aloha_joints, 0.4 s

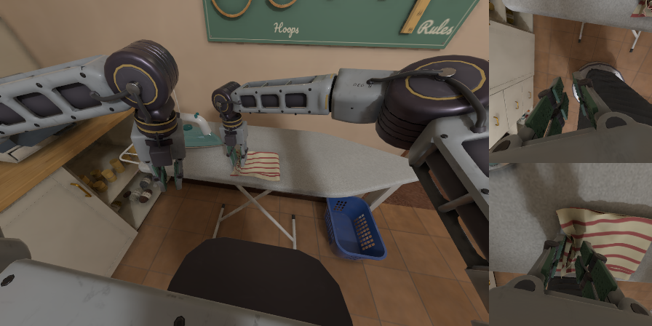R joints 108 -2 -111 73 -66 82 -106, 544 113 914, -3 -10 -99, -10 -99 11, 30. L joints 107 66 -81 140 -68 110 -76, 318 232 1042, -2 18 -98, 45 -88 -17, 20. Torso joints 256. Camera 103 15 1346, 69 12 -71, 17 -99 0
[1.865, 1.149, -1.407, 2.446, -1.179, 1.926, -1.331, 0.18, 1.889, -0.032, -1.943, 1.274, -1.155, 1.427, -1.848, 0.27, 0.256]

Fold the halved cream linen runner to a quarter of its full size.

[1.865, 1.146, -1.407, 2.445, -1.179, 1.926, -1.329, 0.18, 1.888, -0.027, -1.897, 1.293, -1.165, 1.356, -1.818, 0.27, 0.256]
